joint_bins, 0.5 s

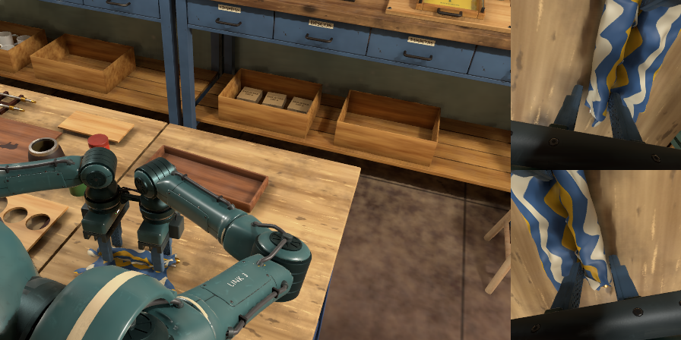R joints 66 18 -83 87 69 -89 -30, 445 -38 16, -5 0 -100, 99 13 -5, 35. L joints 55 23 -70 94 61 -97 -19, 432 72 15, -5 0 -100, -99 -13 5, 35. Torso joints 388. Base. Camera -148 -415 816, 74 23 -63, 33 -94 4

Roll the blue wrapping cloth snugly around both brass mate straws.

127 130 128 133 125 130 131 59 127 129 127 133 125 128 131 67 128 128 128 128
